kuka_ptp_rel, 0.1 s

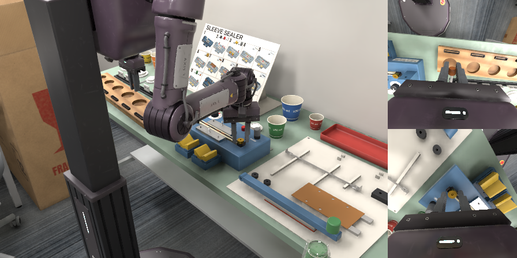R joints -21 5 -11 107 -13 -86 -24, 329 -158 81, 0 0 -100, -76 65 0, 29. L joints 50 80 -95 126 -55 -30 124, 249 296 151, 0 0 -100, 5 100 0, 17. Torso joints 948. Base. Camera -479 -870 779, 56 65 -52, 73 -68 -6

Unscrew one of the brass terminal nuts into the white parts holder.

R: PTP_REL {A1 -0.02, A2 -0.09, A3 0.07, A4 0.02, A5 0.23, A6 -0.05, A7 0.29}
L: GRIP(0.0)
